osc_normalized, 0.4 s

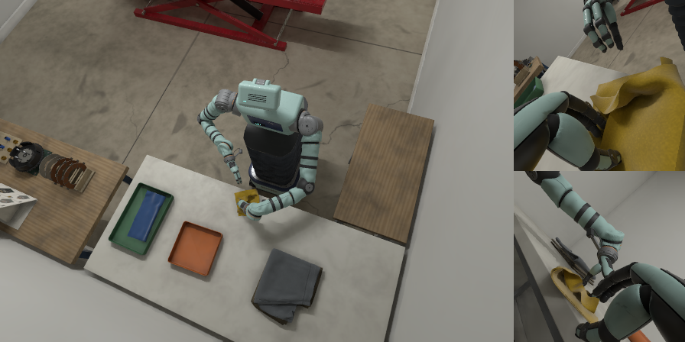R 409 -70 35, 51 43 -75, 57 48 67, 40, tips 12 13 105, 18 65 105, 4 66 105. L 542 16 14, -1 -1 -100, 24 97 -1, 28, tips 12 -16 105, 18 -57 105, 4 -55 105. Base. Camera 826 362 1580, -30 -21 -93, -35 93 -10

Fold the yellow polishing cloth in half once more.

[0.000, 0.000, 0.000, 0.000, 0.000, 0.000, 0.01, 0.000, 0.000, 0.000, 0.000, 0.000, 0.000, 0.000, 0.000, 0.000, 0.000, 0.001, 0.000, -0.007, -0.006, 0.076, -0.37, 0.003, 0.087, 0.000, 0.000, -0.106, 0.006, 0.000, -0.109, -0.001, 0.000, 0.000, 0.000]
